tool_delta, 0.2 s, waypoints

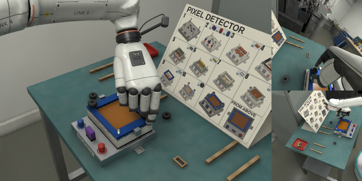R 19 514 602, 1 100 0, 26 0 -96, 19, tips 21 38 176, 22 95 178, 10 62 93, -14 59 81, -31 58 75. Base. Camera 611, -1 59 81, 100 2 0

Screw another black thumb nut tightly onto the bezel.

R500500500500500500502t500498500i500501500m499500508r500499506l501499506 B500500500
